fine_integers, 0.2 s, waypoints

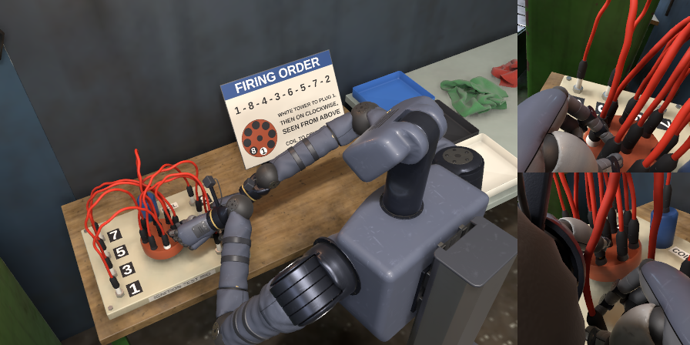R 509 160 105, -33 61 -72, 87 50 3, 4, tips 19 33 124, 18 59 126, 7 45 63, -10 43 56, -22 42 51. L 581 249 133, 77 14 -62, 18 -98 -1, 4, tips 19 -33 124, 19 -60 126, 7 -45 62, -10 -43 56, -22 -42 51. Base. Camera -308 571 1218, 59 -41 -70, -62 -78 -6
50909,15993,10506,-12124,-21221,-5168,410,1917,3287,12399,1848,5916,12587,655,4478,6255,-1043,4322,5570,-2207,4214,5074,58121,24883,13319,-27447,-2396,-13255,432,1871,-3308,12363,1874,-5967,12572,668,-4512,6231,-996,-4289,5599,-2169,-4151,5109,0,0,0

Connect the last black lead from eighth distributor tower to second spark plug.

50725,15942,8875,-12138,-21232,-5030,0,2057,6539,10848,2266,2614,10779,652,4485,6254,-1063,4284,5552,-2148,4152,5047,58211,24788,11774,-27505,-2379,-13166,0,2160,-6159,11111,2174,-2911,11013,664,-4517,6279,-1025,-4243,5623,-2104,-4065,5170,-18,1,0
